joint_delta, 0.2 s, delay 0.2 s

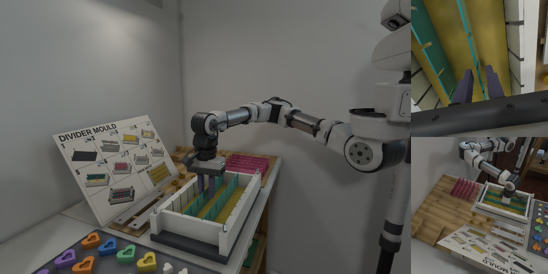R joints 41 101 -87 112 -78 89 -19, 679 125 54, 0 0 -100, 100 1 0, 22. Torso joints 582. Base. Camera 401 711 397, 42 -88 -24, -91 -42 -3

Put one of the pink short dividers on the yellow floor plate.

R505535547482549533506500
